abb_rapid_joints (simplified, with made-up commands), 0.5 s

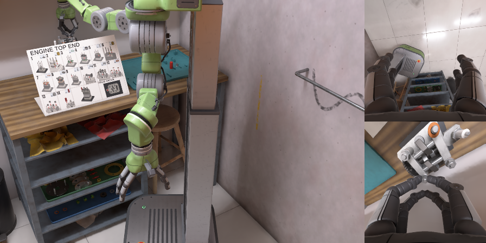R joints 39 48 18 49 46 -142 13, 530 -610 1026, -2 -18 -98, 100 -1 -2, 6, tips 19 -12 147, 18 10 145, -18 4 146, -18 -6 146. L joints 87 -63 94 75 129 136 -117, 96 468 924, 0 0 -100, 93 37 0, 126, tips 18 74 147, 18 -74 147, -18 -74 147, -18 74 147. Torso joints 737. Base. Camera 22 1412 1782, -4 -84 -54, -100 3 2
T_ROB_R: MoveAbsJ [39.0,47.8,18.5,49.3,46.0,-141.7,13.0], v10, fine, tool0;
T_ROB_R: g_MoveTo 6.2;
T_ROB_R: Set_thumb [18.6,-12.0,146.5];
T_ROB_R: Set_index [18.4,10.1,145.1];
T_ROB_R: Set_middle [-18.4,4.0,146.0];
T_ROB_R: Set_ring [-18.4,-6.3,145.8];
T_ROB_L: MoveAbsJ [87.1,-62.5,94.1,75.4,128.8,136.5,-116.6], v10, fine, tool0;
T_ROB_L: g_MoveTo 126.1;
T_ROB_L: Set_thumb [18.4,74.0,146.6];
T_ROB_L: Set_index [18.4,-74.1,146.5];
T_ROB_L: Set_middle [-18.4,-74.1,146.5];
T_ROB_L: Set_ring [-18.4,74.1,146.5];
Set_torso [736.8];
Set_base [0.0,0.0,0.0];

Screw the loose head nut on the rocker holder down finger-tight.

T_ROB_R: MoveAbsJ [39.0,48.1,19.9,46.5,45.7,-142.3,22.3], v30, fine, tool0;
T_ROB_R: g_MoveTo 0.0;
T_ROB_R: Set_thumb [18.4,2.1,140.1];
T_ROB_R: Set_index [18.4,-7.9,136.9];
T_ROB_R: Set_middle [-18.4,-15.4,135.6];
T_ROB_R: Set_ring [-18.4,12.1,136.3];
T_ROB_L: MoveAbsJ [87.2,-62.6,94.1,75.5,128.9,136.4,-116.7], v10, fine, tool0;
